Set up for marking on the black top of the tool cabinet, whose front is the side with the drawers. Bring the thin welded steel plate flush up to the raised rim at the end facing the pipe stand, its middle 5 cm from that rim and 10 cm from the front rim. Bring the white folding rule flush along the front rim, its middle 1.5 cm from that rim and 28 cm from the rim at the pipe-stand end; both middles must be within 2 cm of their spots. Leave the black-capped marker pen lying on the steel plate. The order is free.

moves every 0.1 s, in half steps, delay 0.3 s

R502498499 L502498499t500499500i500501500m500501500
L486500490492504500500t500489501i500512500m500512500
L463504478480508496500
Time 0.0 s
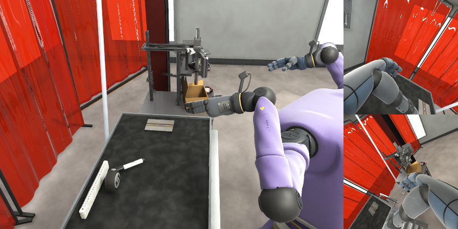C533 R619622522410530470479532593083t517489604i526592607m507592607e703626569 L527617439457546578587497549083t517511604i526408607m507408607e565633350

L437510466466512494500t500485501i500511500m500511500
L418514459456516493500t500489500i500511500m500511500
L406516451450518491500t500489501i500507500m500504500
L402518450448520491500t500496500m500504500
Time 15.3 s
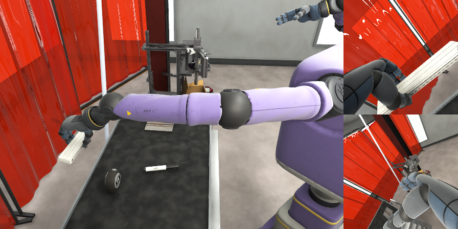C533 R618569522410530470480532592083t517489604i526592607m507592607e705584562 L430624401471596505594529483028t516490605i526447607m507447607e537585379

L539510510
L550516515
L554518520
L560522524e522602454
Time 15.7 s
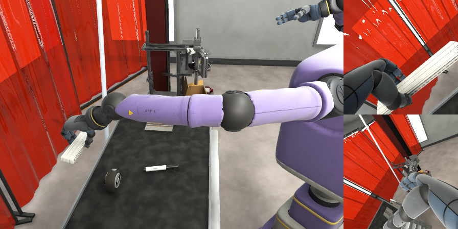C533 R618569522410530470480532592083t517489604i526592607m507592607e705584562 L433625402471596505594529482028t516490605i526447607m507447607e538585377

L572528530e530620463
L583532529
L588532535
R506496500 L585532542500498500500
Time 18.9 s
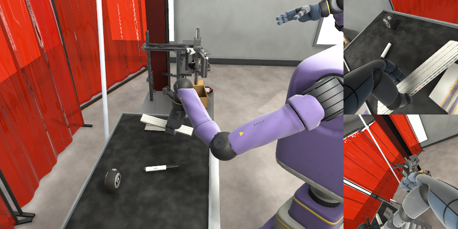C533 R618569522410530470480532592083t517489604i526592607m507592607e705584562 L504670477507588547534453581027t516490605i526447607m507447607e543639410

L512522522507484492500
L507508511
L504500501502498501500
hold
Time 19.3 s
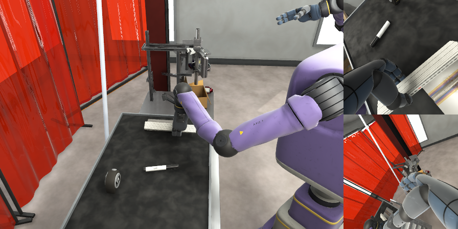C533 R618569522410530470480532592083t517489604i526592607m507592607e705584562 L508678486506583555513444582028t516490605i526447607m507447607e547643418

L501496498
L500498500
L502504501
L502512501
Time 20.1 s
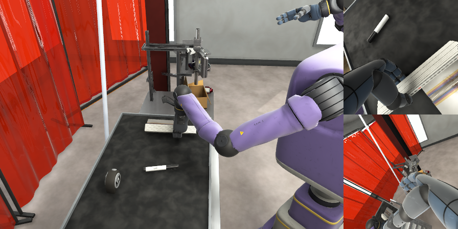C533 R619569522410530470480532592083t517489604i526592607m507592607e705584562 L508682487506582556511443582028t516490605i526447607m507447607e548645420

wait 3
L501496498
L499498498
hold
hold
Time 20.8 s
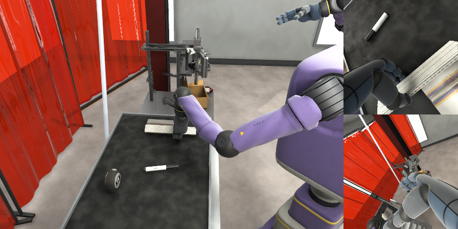C533 R619569522410530470480532592083t517489604i526592607m507592607e705584562 L508683488505582557511443581028t516490605i526447607m507447607e549645420

Lt503468493i500521490m500512495
Lt501485498i500510496m500506498
Lt500501500i500499500m500499500
Lt500502500i500497500m500497500
Lt500504500i500495500m500495500
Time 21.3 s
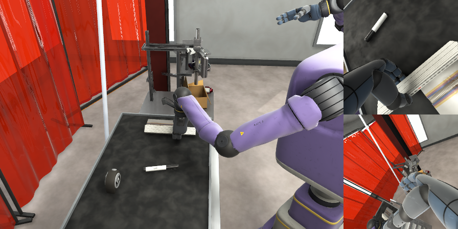C533 R619569522410530470480532592083t517489604i526592607m507592607e705584562 L508683487505582557511443581028t516490605i526447607m507447607e549645420

Lt500508499i500482499m500482499
Lt501516499i500470498m500472498
Lt501509500i500475499m500471498
Lt501500500i500484500m500473497
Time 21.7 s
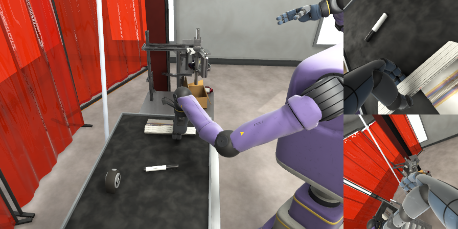C533 R619569522410530470480532592083t517489604i526592607m507592607e705584562 L508683488505582557511443581035t516494605i526444607m507444607e549645420

Lt500494500i500490501m500476497
Lt500494500m500476497
L502514492496502501500m500476497
L502512492493502502500m500475497
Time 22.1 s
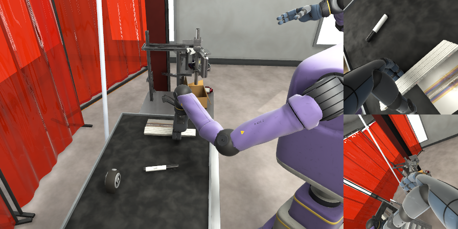C533 R619569522410530470480532592083t517489604i526592607m507592607e705584562 L508681488505582558512442581059t517503605i526428605m507428605e548645420

L504510495489500507500m500474497
L505508497484500512500m500474497
L506508500478502516500m500475497
L508508500475504520500m500476496
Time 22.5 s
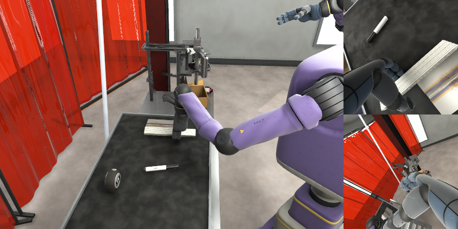C533 R619569522410530470480532592083t517489604i526592607m507592607e705584562 L508680489504583555513445582058t517498605i526425605m507425605e548644421

L508508502475504522500i500501501m500478496
L505506504474502524500
L500506506474502524500m500484497
R501498496 L496504507472504523500m500487498
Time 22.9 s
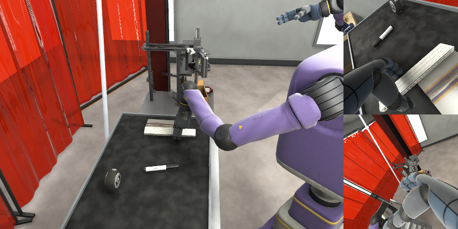C533 R619569522410530470480532592083t517489604i526592607m507592607e705584562 L509680489494591541520461590066t517498605i526417606m507417606e548643425

L494504507472504523500m500491498
L493502504474502524500m500499500
L491504503477502522500m500507501
L491504503478504518500m500508501
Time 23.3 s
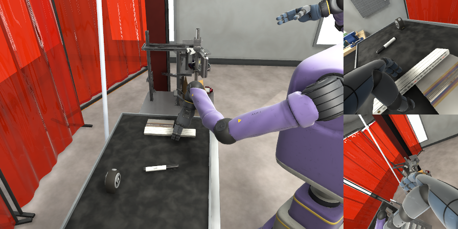C533 R618569522410530470480532592083t517489604i526592607m507592607e705584562 L507682490479595522527484595072t517498605i526411606m507411606e550642432

L491502502483502514500m500506500
L494498500488502511500
hold
L501496498498500501500
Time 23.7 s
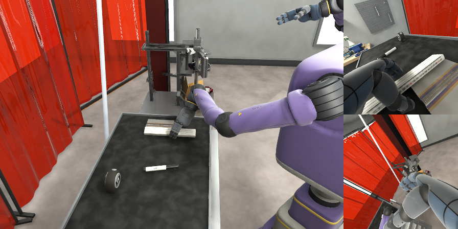C533 R619569522410530470480532592083t517489604i526592607m507592607e705584562 L505683491465593506530505595064t517498605i526419607m507419607e552640440

hold
hold
L502498499501502498500t500490500i500508500m500508500
L502498501499504496500t500486500i500512500m500512500
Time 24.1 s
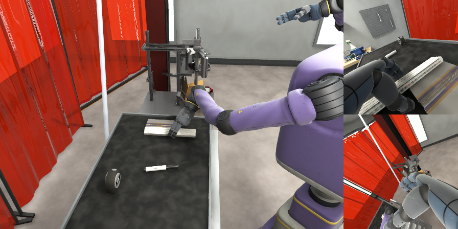C533 R619569522410530470480532592083t517489604i526592607m507592607e705584562 L504683491461592502530510595062t517499605i526421606m507421606e553639442

L500498500500506494500i500512500m500512500
L500498500500508492500t500498500i500501500m500499500
L501498498498508491500t500499500i500500499m500498500
L501498498498506493500t500499500
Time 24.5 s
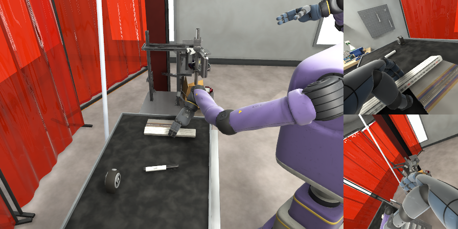C533 R619569522410530470480532592083t517489604i526592607m507592607e705584562 L504683491463593502532510594044t517489605i526429607m507429607e553639442

L499498498499504496500t500495500i500505500m500503500
Lt500495500i500505500m500503500
Lt500495500i500505500m500503500
Lt500496499i500505499m500503499
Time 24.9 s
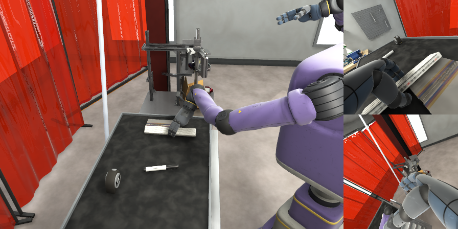C533 R619569522410530470480532592083t517489604i526592607m507592607e705584562 L504683491469595503537509592041t517486605i526429606m507429606e552639441

Lt500496499i500505499
Li500505500m500503500
Lt500496500i500505500m500503500
L501494496t500495499i500506499m500503500
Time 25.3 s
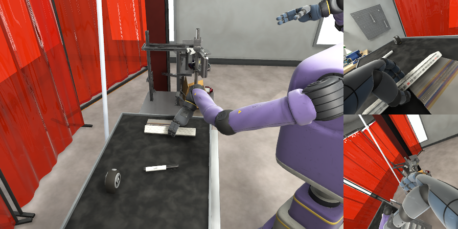C533 R619569522410530470480532592083t517489604i526592607m507592607e705584562 L503683491469595503538509592032t517481605i526433606m507433606e552639441

L502492494m500503500
L501490490t500498500i500504500
L501490490t500500501i500502500
L501490490t500504501i500499500m500498500e492494491
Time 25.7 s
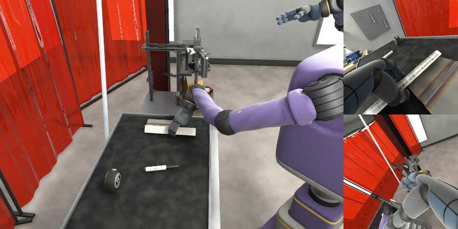C533 R619569522410530470480532592083t517489604i526592607m507592607e705584562 L503683491469595504538509592026t517478605i526437606m507437606e552639441

L502490488t499508501i500496501m500496501e490492491
L500488487
L501492490
Lt500502500i500499500m500499500
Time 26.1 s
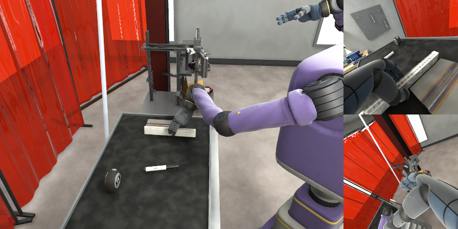C533 R619569522410530470480532592083t517489604i526592607m507592607e705584562 L503682489469595504538509592024t517478605i526438606m507438606e551638439

hold
hold
L501496498504496507500
L496496499508488515500
L494498498511484520500
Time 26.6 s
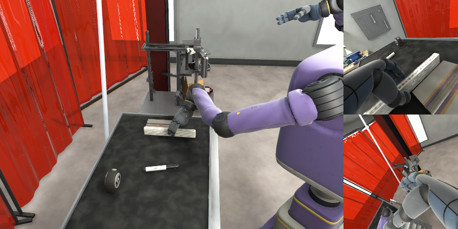C533 R619569522410530470480532592083t517489604i526592607m507592607e705584562 L503681488469595504538509592033t516484605i526435607m507435607e549638437

L494498500513484520500
L494498498513484520500
L494498498510484522500
L494498498510484522500
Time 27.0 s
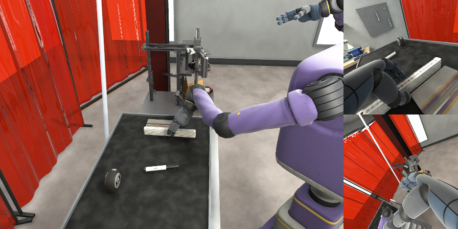C533 R619569522410530470480532592083t517489604i526592607m507592607e705584562 L502680488462593505532508594033t516484605i526435607m507435607e550639437

L494498500512486522500
L496498499508490515500
hold
L501494498502498501500
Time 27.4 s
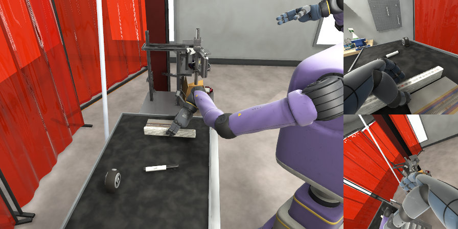C533 R619569522410530470480532592083t517489604i526592607m507592607e705584562 L500680488446584508518503598033t516484605i526435607m507435607e552640438

hold
Lt500497500i500503500m500503500
L502498501t500495500i500505500m500505500
L501496504500498500500t500495500i500505500m500505500
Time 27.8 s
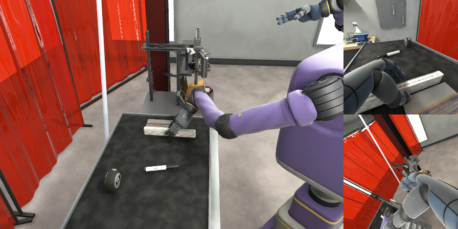C533 R619569522410530470480532592083t517489604i526592607m507592607e705584562 L499680488440580508513500599033t516484605i526435607m507435607e552641439

Lt500496500i500505500m500505500
Lt500496500i500505500m500505500
Li500505500m500505500
Lt500496500i500505500m500505500
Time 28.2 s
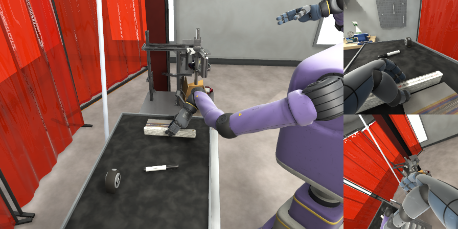C533 R619569522410530470480532592083t517489604i526592607m507592607e705584562 L498680489440580508512500599025t517480605i526439607m507439607e553641440

Lt500496500i500505500m500505500
Lt500499500i500506500m500503500
Lt501493498i500505498m500503499
Lt502481493i500512494m500506497
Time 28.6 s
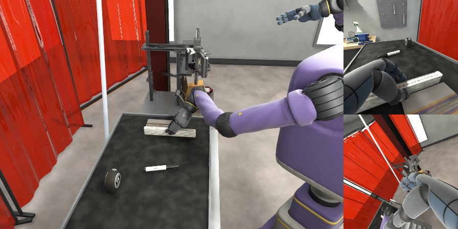C533 R619569522410530470480532592083t517489604i526592607m507592607e705584562 L498680489440580508512500599016t517477606i526445607m507445607e553640440

Lt503470487i500518489m500510495
Lt503470487i500520489
Lt503470487i500521489m500512495
L504488495499504502500
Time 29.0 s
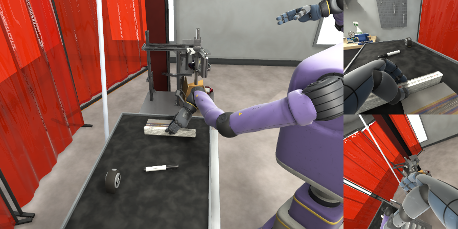C533 R619569522410530470480532592083t517489604i526592607m507592607e705584562 L498680489440580508512500599012t517475605i526447607m507447607e553640440

L507474492499510502500
L511468483500518500500e472494454
L520468475500528500500e462488432
L524478470500536500500e467492421
L529490467500538500500e479498418
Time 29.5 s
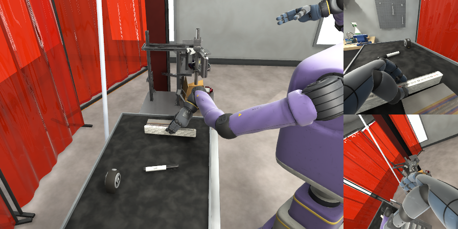C533 R619569522410530469480532592083t517489604i526592607m507592607e705584562 L499678488440579509516500599011t517474605i526448606m507448606e552641437

L532498464500538500500e484498420
L532498464500538500500e486492421
L530496463500538500500
L529496465500536500500
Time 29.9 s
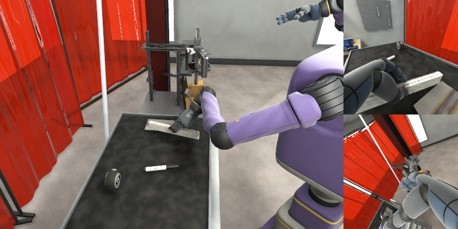C533 R619569522410530469480532592083t517489604i526592607m507592607e705584562 L503674484443579522536500593011t517474605i526448606m507448606e545639421

L529498465500536500500
L529498465500538500500
L530496463500538500500
L530496463499538502500
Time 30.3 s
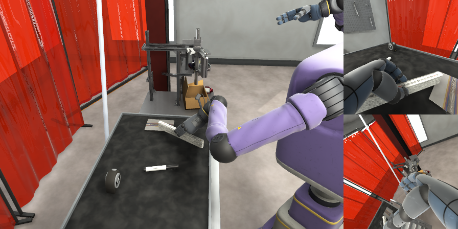C533 R618569522410530469480532592083t517489604i526592607m507592607e705584562 L511674475453579538563500577011t517474605i526448606m507448606e542637403

L530496463499538502500
L529498465500538500500
L529498467498536499500
L529496467498536499500
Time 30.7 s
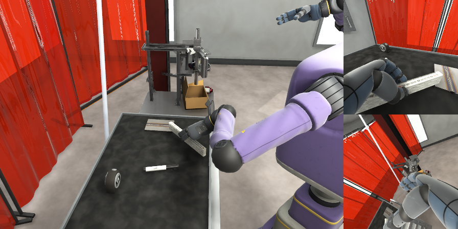C533 R618569522410530469480532592083t517489604i526592607m507592607e705584562 L517674468465579550582500557011t517474605i526448606m507448606e541630387

L526496470500538500500
L522498475500538500500
L523502471500538500500
L532506464500538500500
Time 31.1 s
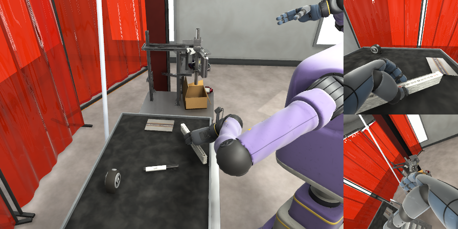C533 R618569522410530469480532592083t517489604i526592607m507592607e705584562 L523674461481580557595500532011t517474605i526448606m507448606e542618373

L534510462500536500500
L531510466500532500500
L519506479500522500500
L509502490
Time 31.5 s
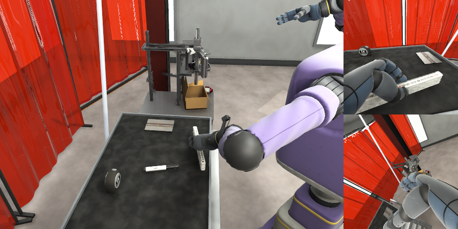C533 R618569522410530470480532592083t517489604i526592607m507592607e705584562 L529675455497580560600500504011t517474605i526448606m507448606e544604365

hold
hold
L507504498
L514512496
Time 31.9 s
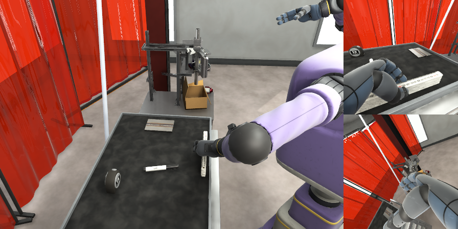C533 R618569522410530470480532592083t517489604i526592607m507592607e705584562 L533677450507580560599500487011t517474605i526448606m507448606e545598362

L516514496
L514510496
L513504498
L516500496
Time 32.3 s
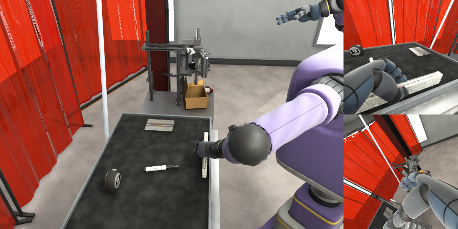C533 R618569522410530470480532592083t517489604i526592607m507592607e705584562 L535679449507580560599500487011t517474605i526448606m507448606e545599363

hold
hold
hold
hold
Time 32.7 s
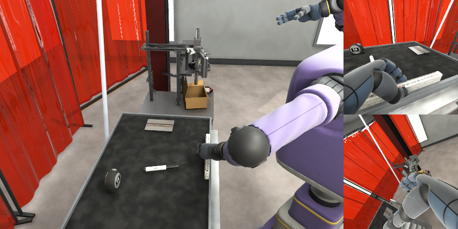C533 R618569522410530470480532592083t517489604i526592607m507592607e705584562 L536680449507580560599501488011t517474605i526448607m507447607e545600363

L506500500t501485495i500511495m500506498
L504500501t500501500i500501500m500501500
L504498499t500502500i500498500m500498500
L504494499t500504500i500496500m500496500
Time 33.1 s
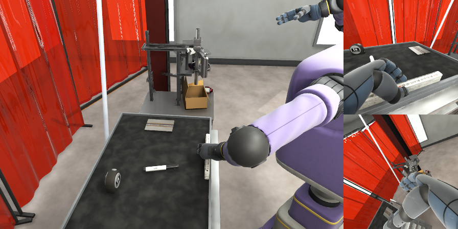C533 R618569522410530470480532592083t517489604i526592607m507592607e705584562 L536680449507580560599501488011t517474605i526447607m507447607e545600363

L504476501t500509500i500489500m500489500
L501456504498502501500t500521500i500477499m500476499
L485442514484506510500t500529500i500470499m500471499
L470442531468510517500i500476499m500476499
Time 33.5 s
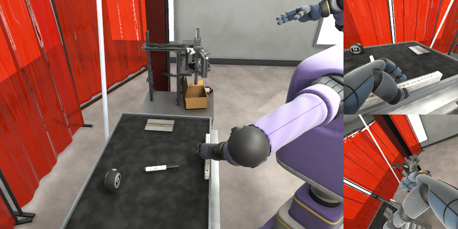C533 R618569522410530470480532592083t517489604i526592607m507592607e705584562 L537680449507580560599500488016t517476605i526444607m507444607e545600363

L448464547460514521500t500514499
L434490560458516521500
L422504566454516522500
L418506571451516523500t500501500e472598586
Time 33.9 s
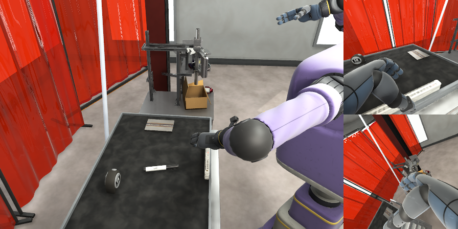C533 R619569522410530470480532592083t517489604i526592607m507592607e705584562 L534671451505585553599504485065t517500606i526419607m507419607e545596363

L417506573451518525500
L417506575450518527500
L417508573448518526500
L417508573450518527500
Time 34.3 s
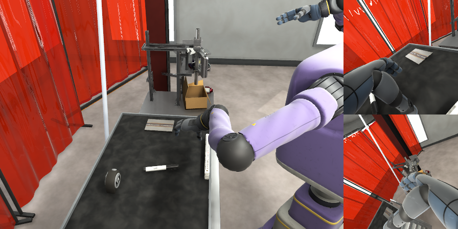C533 R618569522410530470480532592083t517489604i526592607m507592607e705584562 L516671466494598519594512468082t517508605i526411606m507411606e540615375

L423510569453518525500
L430512560455516524500
L436514554460514521500e510500607
L438516552465514521500e516496605
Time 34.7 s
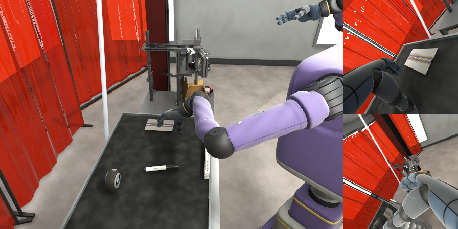C533 R618569522410530470480532592083t517489604i526592607m507592607e705584562 L497672482476596485586514451083t517509605i526411606m507411606e537626401

L444516546470512518500e525496599
L456516535475510513500
L471508519484508510500
L488504505494504507500
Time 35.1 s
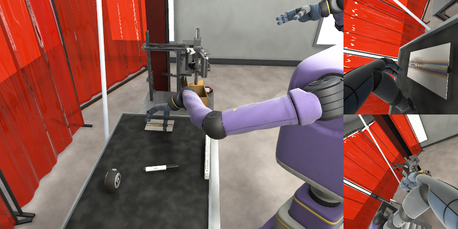C533 R618569522410530470480532592083t517489604i526592607m507592607e705584562 L482675494459583461578509438083t517509605i526411606m507411606e539627424

hold
hold
hold
hold
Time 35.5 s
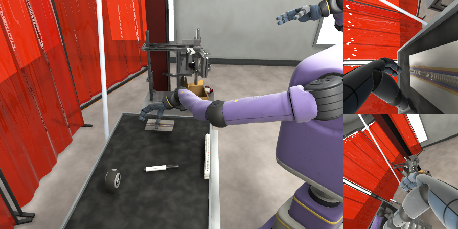C533 R619569522410530470480532592083t517489604i526592607m507592607e705584562 L475677500452574454574506433083t517509605i526411606m507411606e543627437

L502512494
L500528492500502500500
L502530494
L507522498
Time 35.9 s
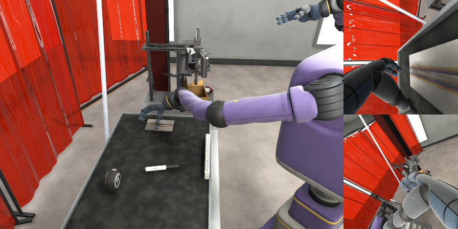C533 R619569522410530470480532592083t517489604i526592607m507592607e705584562 L475678499451574454574507433083t517509605i526411606m507411606e543627437

L517510505
L525502507
L534496512
L543496517
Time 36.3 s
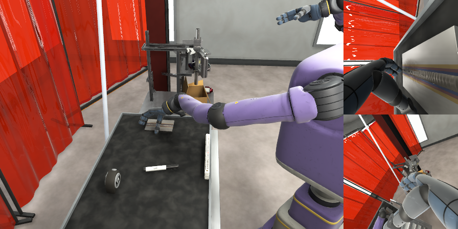C533 R618569522410530470480532592083t517489604i526592607m507592607e705584562 L475684499451574454573507432083t517509605i526411606m507411606e545629437

L555496525
L564498530502500499500
L568498531
L569498527t502500500e510504516
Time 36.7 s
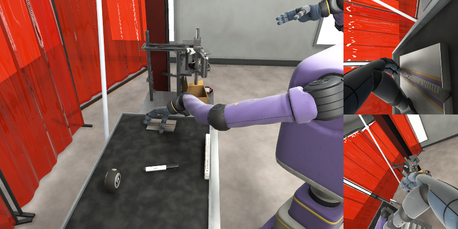C533 R618569522410530470480532592083t517489604i526592607m507592607e705584562 L481684501451574454574507433083t516509605i526410606m507410606e545631437

L568498516t503500500i500502501
L569496508501500498500
L575500502
L578500498t503499501
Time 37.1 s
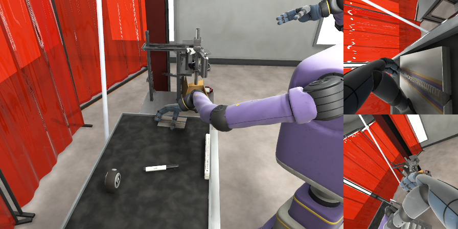C533 R619569522410530470480532592083t517489604i526592607m507592607e705584562 L495684508451575455574507433083t515509605i526410606m507410606e547632439

L570500498t504498501i500504501
L556500500t505498501i500505501
L535502502
L516502503i500506502
